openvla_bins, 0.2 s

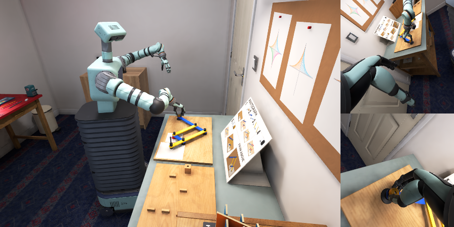R 65 10 1448, 4 88 46, 99 -10 9, 15, tips 13 26 104, 19 52 104, 4 54 105. L -41 -368 1699, 5 88 47, -57 -36 74, 81, tips 13 10 103, 18 -89 104, 3 -90 105. Base. Camera 734, -5 -88 -46

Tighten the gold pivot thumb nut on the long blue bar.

128 128 128 128 128 128 35 124 105 138 130 141 133 127 136 131 128 128 128 128 128 128 255 128 128 128 128 128 128 128 128 128 128 128 128
